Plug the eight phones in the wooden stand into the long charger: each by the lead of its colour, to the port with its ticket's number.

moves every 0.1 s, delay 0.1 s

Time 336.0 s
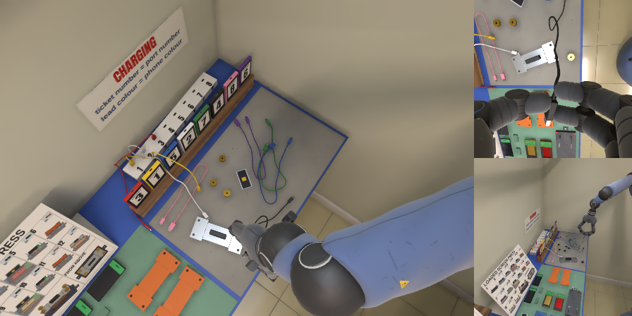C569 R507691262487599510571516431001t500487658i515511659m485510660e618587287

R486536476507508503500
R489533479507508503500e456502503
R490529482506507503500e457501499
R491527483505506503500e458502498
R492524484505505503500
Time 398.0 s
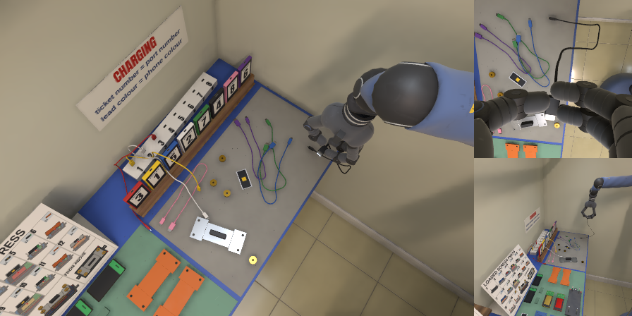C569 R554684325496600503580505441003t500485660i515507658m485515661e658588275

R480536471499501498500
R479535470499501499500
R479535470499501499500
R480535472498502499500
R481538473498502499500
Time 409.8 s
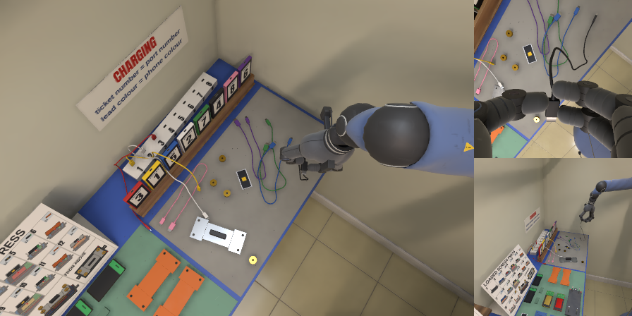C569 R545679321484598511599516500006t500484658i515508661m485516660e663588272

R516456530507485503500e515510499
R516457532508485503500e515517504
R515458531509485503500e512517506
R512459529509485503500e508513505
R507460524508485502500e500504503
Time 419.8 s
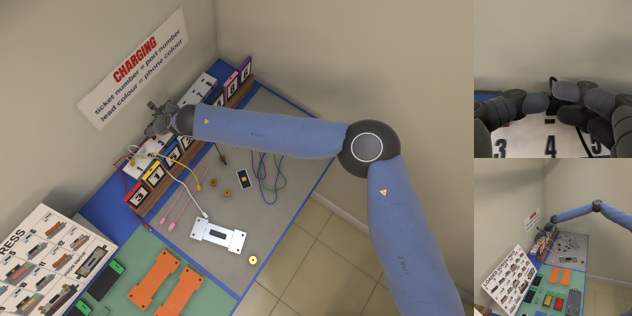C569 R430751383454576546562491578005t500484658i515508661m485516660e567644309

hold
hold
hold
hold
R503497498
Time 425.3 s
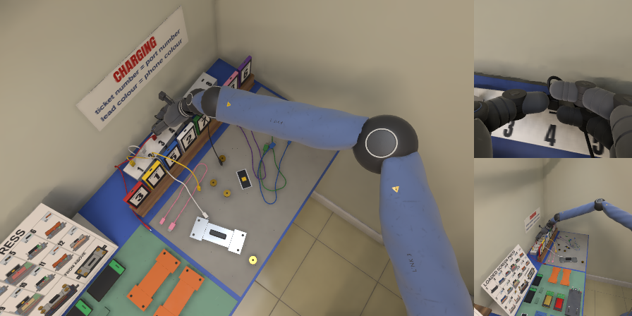C569 R433750381438577517545517588004t500484659i515506660m485515660e575642310

R502500499
R502500499
R502501499
R502501498
R503502498
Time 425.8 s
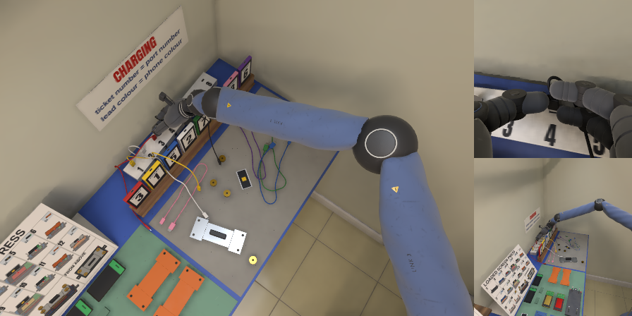C569 R433751381438577517545517588004t500484659i515506660m485515660e575643310

hold
hold
hold
R503501498
R504500497500499499500
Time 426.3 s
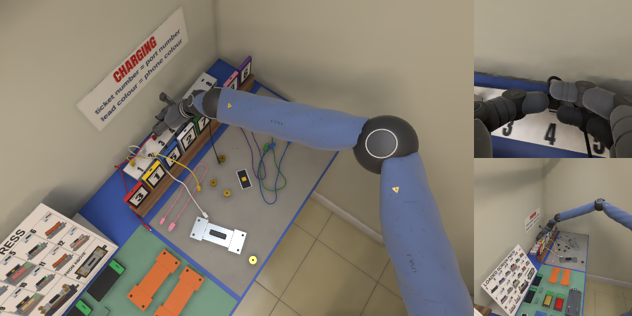C569 R434751381438577517545517588004t500484659i515506660m485515660e575642310

R505500496
R505500496499499498500
R505500497499499498500
R505500497499499498500
R505500497499499498500t500506497
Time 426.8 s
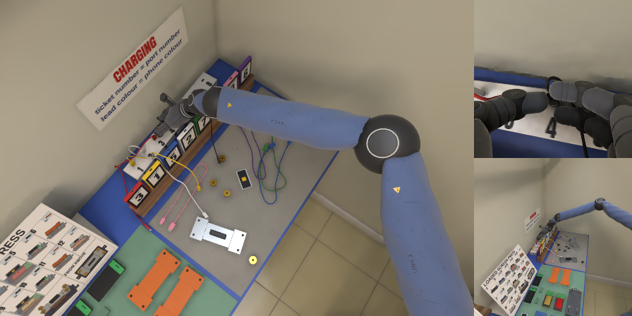C569 R435751380440579515544517588002t500483659i515505659m485512659e575641310

R505501498499498498500
R504501498498499497500
R504502498498499496500i500497500
R503502498
R503503499499500498500
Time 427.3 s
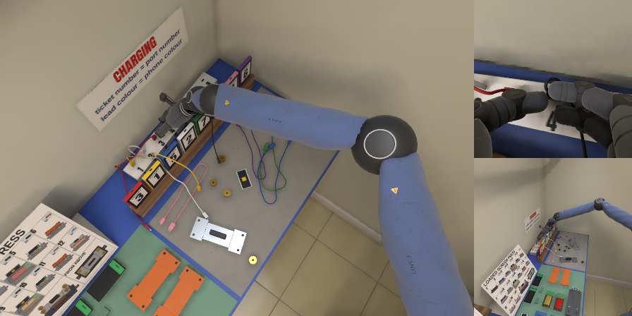C569 R436752379443582511543518588002t500483660i515504658m485512659e574641310

R503503499499500498500m500499499
R502504499
R502505499
R502505499
R502504499
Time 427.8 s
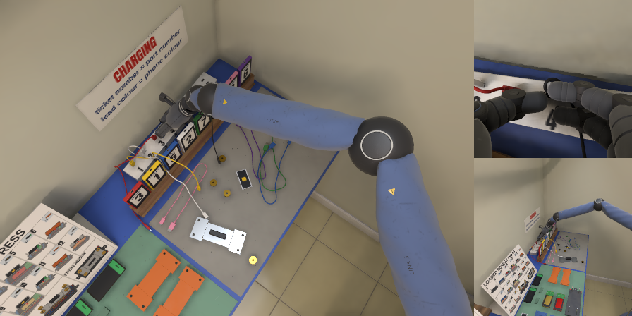C569 R436753379444582510543518588002t500483660i515504658m485511658e572643310

hold
hold
hold
hold
R502502498
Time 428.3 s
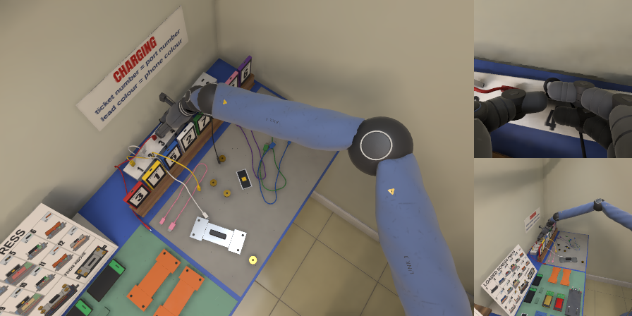C569 R436753379444582510543518588002t500483660i515504658m485511658e572643310

R502500498t500505497i500501501m500502501
R502499498t500498498i500510502m500508501
Rt500491501i500515502m500513502
Rt500489500i500520502m500513501
R502496497499500499500t500492500i500519502
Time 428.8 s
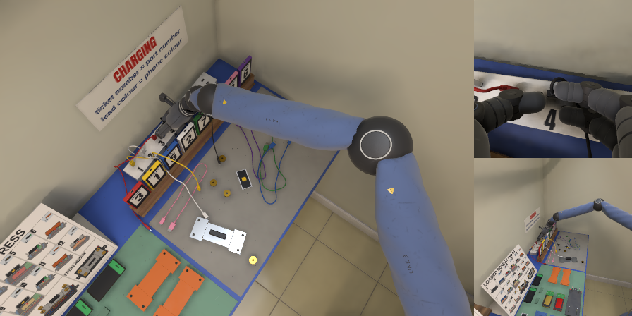C569 R437753379445583511544518588020t500476660i515515658m485522660e572642309

R504495496499500498500i500517502e496510501
R507494494498499497500i500512501
R509493493497499496500
R510487494497499496500i500502500
R510483494497499496500i500496500
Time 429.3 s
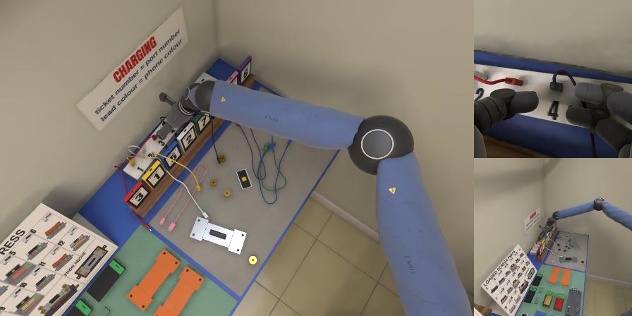C569 R440751377449586507544519588034t500472659i515533660m485526660e572640309

R511478496i500494500
R510478497
R508481498i500497500
R505487499
R503494499499500499500
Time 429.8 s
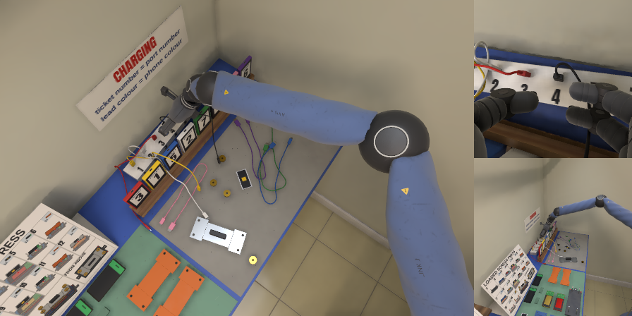C569 R443742376451587505544519588031t500472659i515527660m485526660e575633308

hold
R501498499500500500500
hold
R502496499
R503491499501501499500
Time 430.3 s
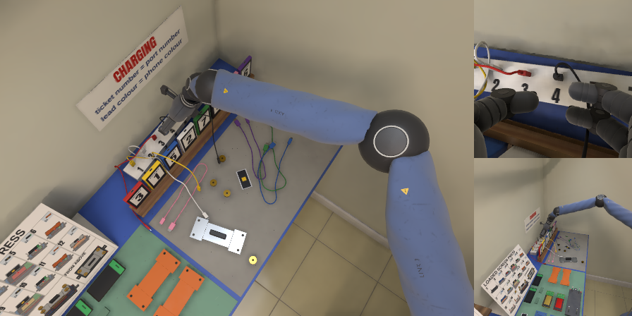C569 R444741376452587505544520588031t500472659i515526660m485526660e574633307

R504483499502502498500
R506471499503503496500
R508461498504505495500
R512453497505506495500e496472489
R516448497505506495500e501470488
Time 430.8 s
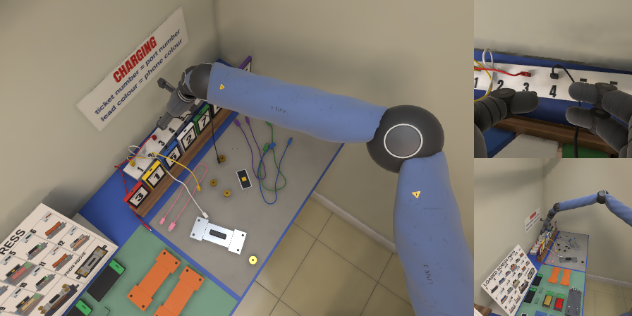C569 R447726377458590514551511585031t500472659i515526660m485526660e575619303

R521445495505506496500
R525445492505505497500
R532449489504504499500
R537454487504503499500
R533465488503501500500
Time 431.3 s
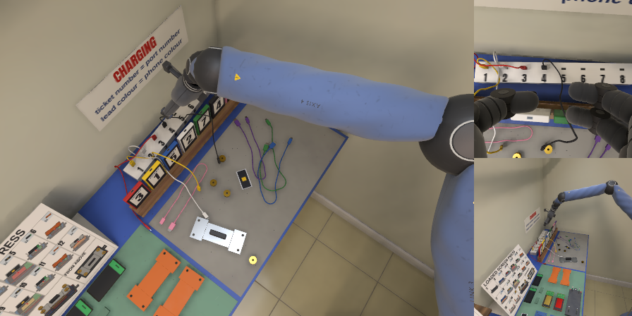C569 R462699373463589525559502581031t500472659i515526660m485526660e589598295

R523476491502500500500
R513489495
R504496498
hold
hold
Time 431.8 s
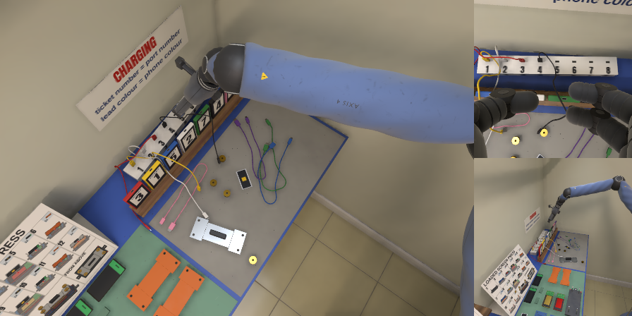C569 R467694370463589527559500581031t500472659i515526660m485526660e595593292

R511499497500497497500t500503500i500497500m500497500
R522501495500494495500t500504500i500495500m500495500
R536504492500489491500t500504500i500495500e506493496
R548507491499484488500t500500499i500499500m500499500
R556509490498481486500t500502498i500499499m500499499
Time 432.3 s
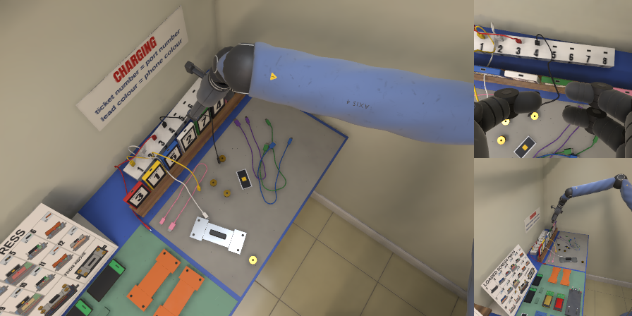C569 R482696368471593522545494589023t500476659i515522660m485522660e600588289

R558512489498480486500t500499500i500499500m500500501
R556518492498478486500t500501500i500498500m500498500
R552523496498478487500t500501501i500499501m500499501
R541526499498481491500t500502500i500499500m500499500e482492492
R531524502498484494500i500501500e467487485
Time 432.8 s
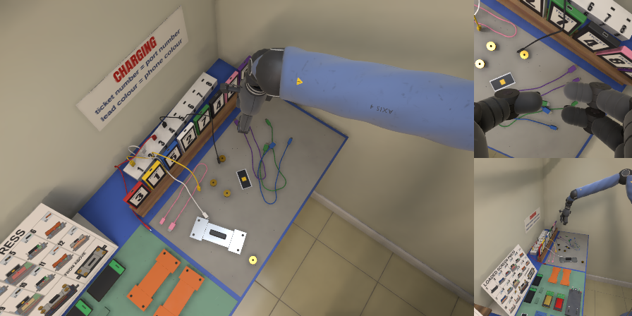C569 R509707364486598511507490599021t500477658i515521660m485521660e600579281

R527523502499486494500e454485481
R526521502499486495500e450489483
R525521501499487496500e450496487
R526522502499487496500e450504491
R525522502498487497500i500499500e450510494
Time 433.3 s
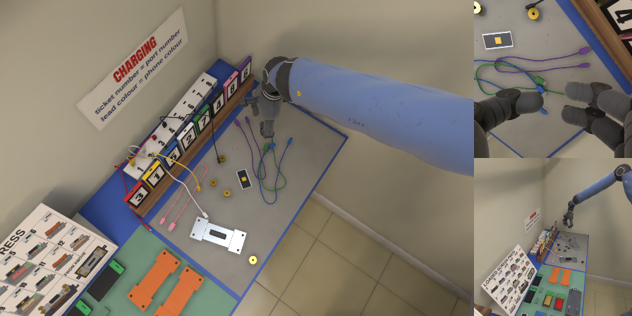C569 R523720366494600506480493598021t500478658i515521660m485521660e575572271

R523521502498488497500e450516498
R521520502499488498500e453520501
R519520502499488498500e455525503
R519519502499489498500e455530505
R517520501498490498500e457535507
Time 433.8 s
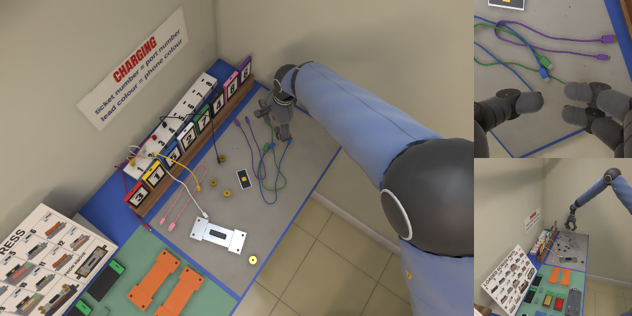C569 R533732367498600502458497591020t500478658i515521660m485521660e549580268

R512522500499490499500e461537509
R508522500499491500500e464538509
R506521500499491500500e465541510
R507522500499491500500e467544509
R505522500500492500500e470544509
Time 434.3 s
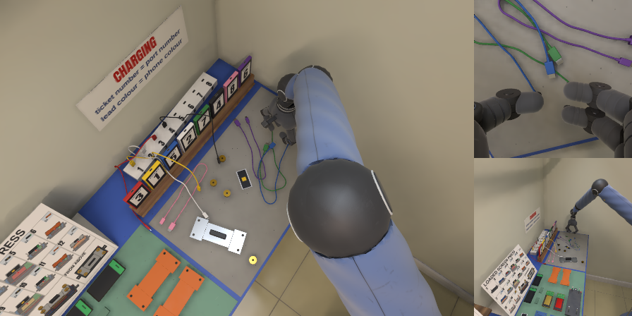C569 R537745367500600500443500582020t500478658i515521660m485521660e527599269

R503520499500493500500e475541508
R501511499e486528508
R501503499500498501500
hold
hold
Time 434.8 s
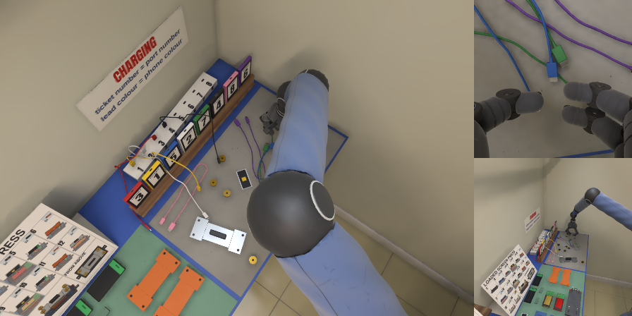C569 R538751367500600500437500578020t500478658i515520660m485521660e520609269

hold
hold
R500499500
R500499500
hold
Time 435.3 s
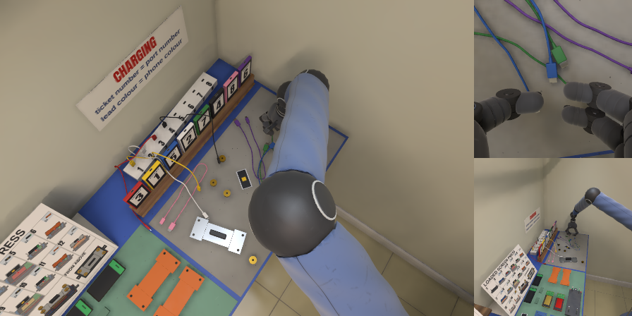C569 R537751367500600500437500578020t500478658i515520660m485521660e520609270

hold
R500503497500499500500t500502500i500498500m500498500e498511505
R498508495500498500500t500501500i500499500e492518504
R495515493500497500500t500501500i500499500e484527502
R494520492500496500500t500501500i500499500e480534501
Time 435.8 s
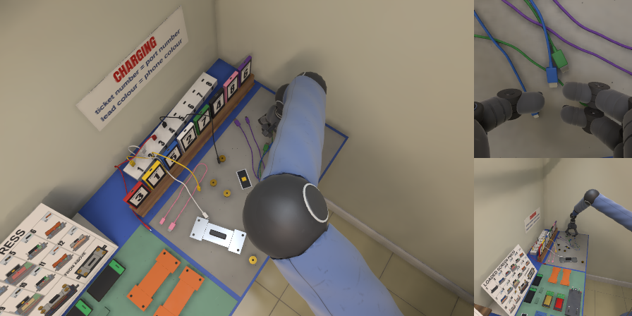C569 R536755366500600500435500576018t500479658i515519660m485519660e515614269

R496520494500496500500t500499500i500500501e485532503
R499517496t500501499i500499499m500498499e493524506
R501510498t500501500i500499500m500499500e499516508
R501505499t500501501m500500501
R501502499t500500501m500501500
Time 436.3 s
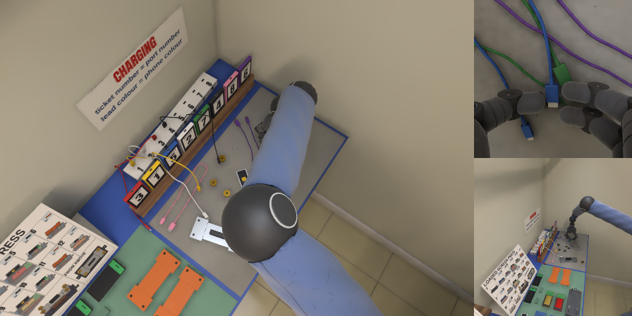C569 R535763364500600500432500574016t500480658i515518660m485518660e510623269

hold
Ri500501500
hold
hold
Ri500501501
R502498499
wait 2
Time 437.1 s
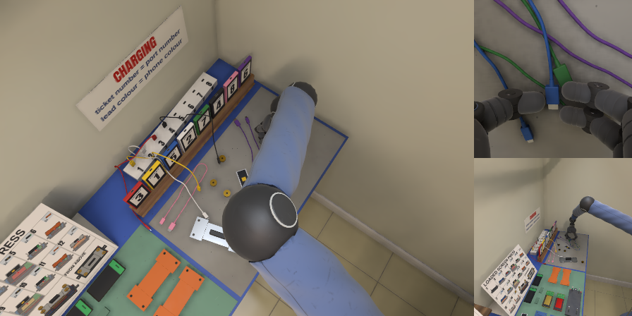C569 R535764364500600500432500574016t500480659i515519660m485519660e510623269

hold
Rt500505500i500495500m500495500
hold
Rt500505500i500495500
Rt500501500i500495500m500495500
Rt500500499i500499500m500499500
Rt500502498i500499499m500498499
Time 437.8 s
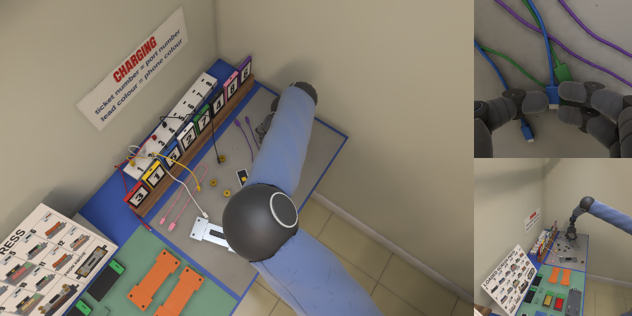C569 R535764364500600500432500574009t500483660i515514660m485514660e510623269

Rt500504497i500499499
hold
Rt500505498i500497499m500498499
hold
hold
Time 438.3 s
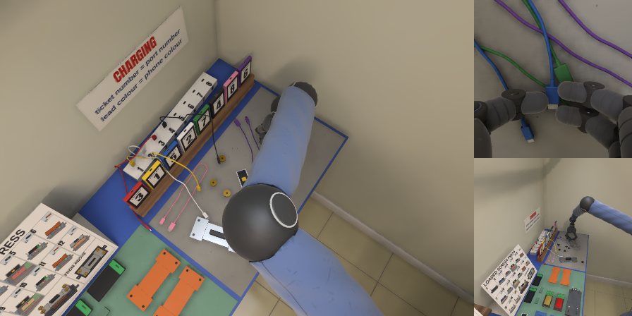C569 R535764364500600500432500574008t500483659i515514660m485514660e510623269

hold
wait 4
R501498500
R502496500
R504494502
R507492506
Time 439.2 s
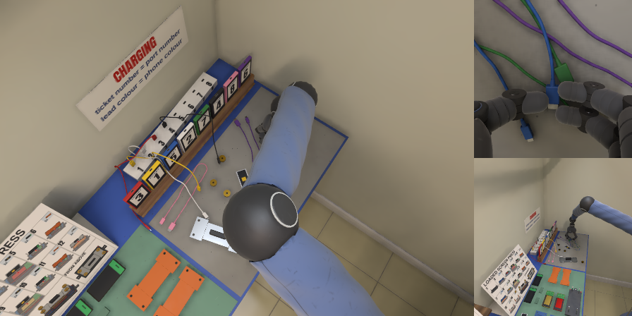C569 R535763365500600500432500574008t500484659i515515660m485514660e510623269

R511493514500501500500
R515494523500503500500
R519496529500505500500
R520497530500506501500
R519499530501508501500
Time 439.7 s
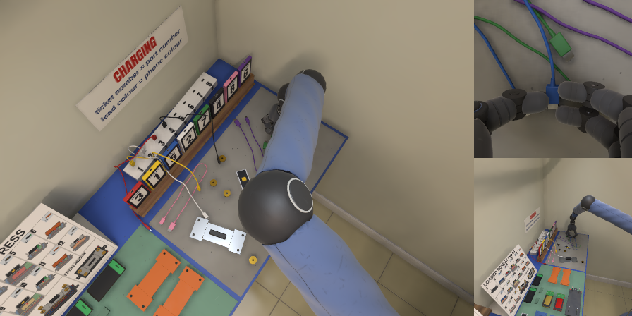C569 R542761376500600499436501577008t500484659i515515660m485514660e521625279

R517501529501510500500
R514504525501510500500
R512505519501508500500
R508504512501505500500
R504503505
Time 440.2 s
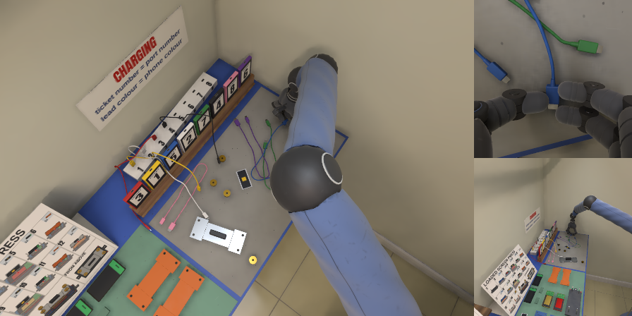C569 R549763389500600500449500586008t500484659i515515660m485514660e532628288

R502502500
hold
hold
Rt500502498i500498499m500499499
Rt500499500i500499500m500499500
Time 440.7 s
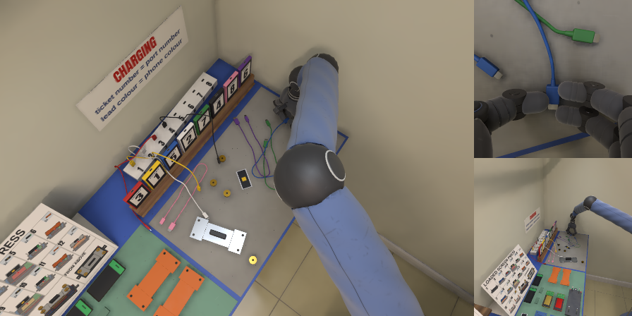C569 R550764390500600500450500587008t500484659i515515660m485514660e532629289

Rt500498500i500502500m500502500
Rt500497500i500503500m500503500
Rt500496500i500505500m500505500
Rt500496500i500505500m500505500
Ri500503500
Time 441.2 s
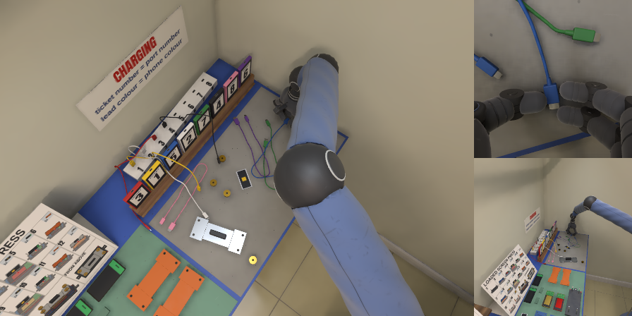C569 R550764390500600500450500587015t500480659i515518660m485517660e532629289

hold
hold
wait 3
R500498499500498500500
R497498497500495500500
R494498495500493501500
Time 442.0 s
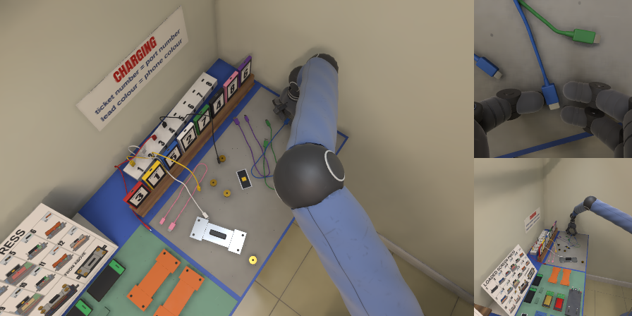C569 R549764390501600500447500585019t500478659i515520660m485520660e531629288

R493498494500492501500
R495498496500494500500
Re501509504
R501498499500499500500
hold
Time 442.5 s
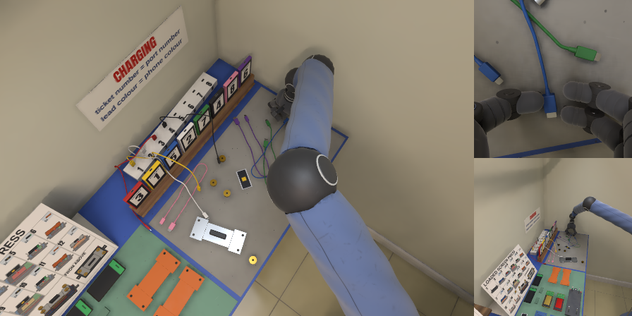C569 R547764388500600500440500580020t500478659i515520660m485520660e529630287

hold
hold
R502498497500494500500
R502498495500488500500
R502499495500487500500e496516503
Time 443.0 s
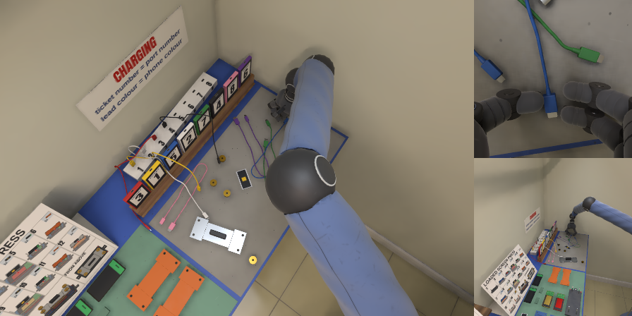C569 R547764388500600500433500575020t500478659i515520660m485520660e527630286

R502500496500490500500e492525503
R502502498500494500500e494526505
R501503499
R501503499
hold
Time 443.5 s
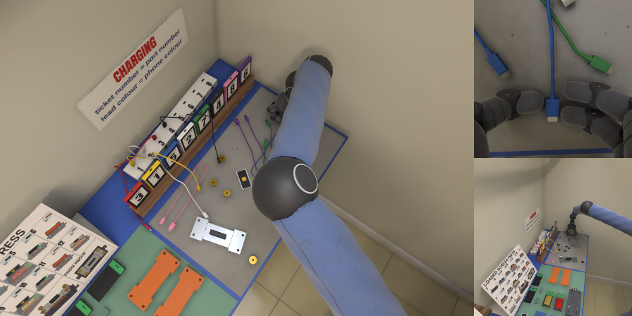C569 R547766387500600500426500568019t500478659i515520660m485520660e523637286

hold
Rt500506500i500495500m500495500
hold
R501499499500499500500t500506500i500495500m500495500
Rt500499500i500495500m500501500
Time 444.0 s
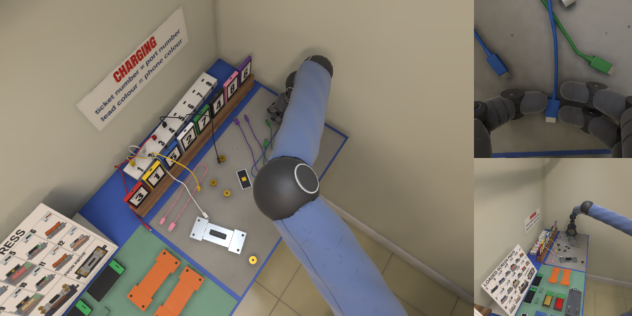C569 R547766387500600500426500567011t500483659i515516660m485517660e523637286

Ri500495500m500501500
Ri500495500
Ri500495500
Ri500495500
Ri500495500
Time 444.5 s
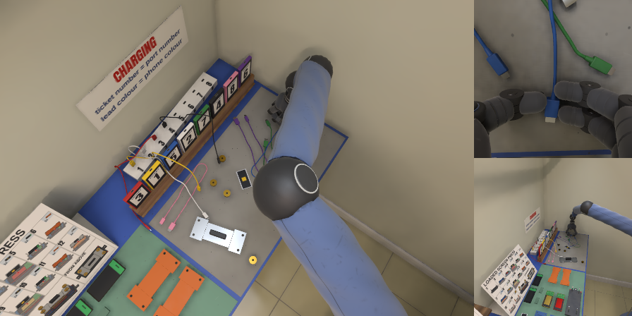C569 R547766387500600500426500567010t500481659i515509660m485517660e523637286

Ri500495500
Ri500495500
Rt500503499i500499499m500499499
R502499499t500505498i500498498m500497499
R502497499t500506497i500497497m500496498
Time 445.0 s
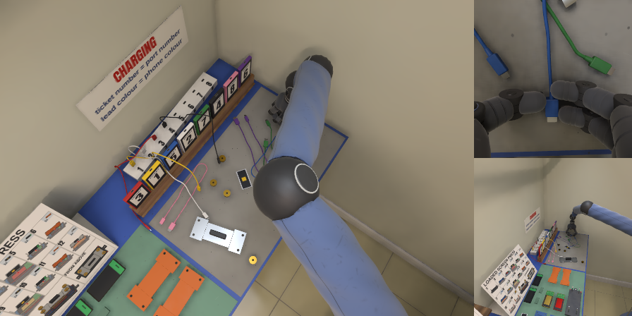C569 R547766387500600500426500567008t500482659i515507660m485517660e523637286

R501493499
R501490499i500496498
R501488499m500497499
R501485499
R501482499m500497499
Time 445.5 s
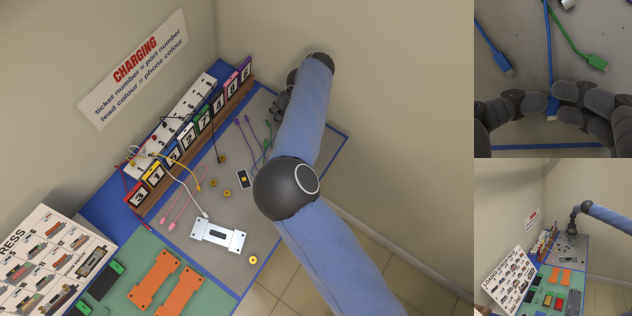C569 R547761387500600500426500567006t500483658i515507661m485516659e523635285

R501481499
R501482499t500505498
R501488499
Re505506506
Rm500497499
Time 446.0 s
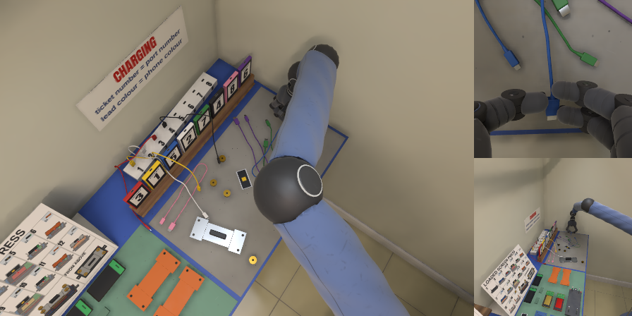C569 R547754387500600500426500567006t500483658i515508661m485516659e523632283

hold
hold
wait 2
R501498499500501500500
R500499500
R499499500
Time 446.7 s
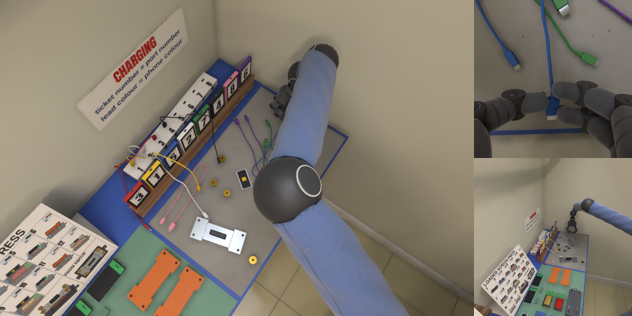C569 R547755387500600500426500568006t500483658i515508661m485516660e523632284

R498498500500501501500
R497498500500502501500e509500507
R497498500500502500500e510498507
R496498500500503500500
R495498500500503500500
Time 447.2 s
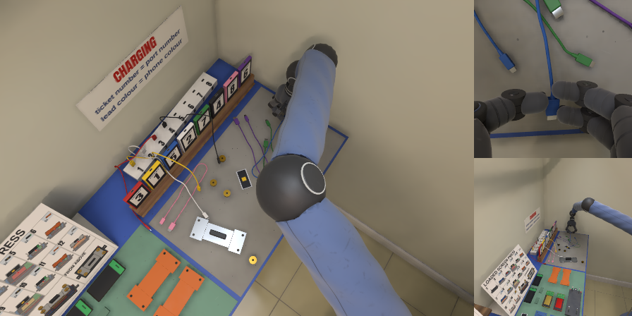C569 R545755387500600500428500570006t500483658i515508661m485516660e525629284

R495498501500503501500e511499508
R494497501500503501500e513496508
R494497501500504501500e513497508
R493497501500504500500e512497507
R493497501500505500500e513497508
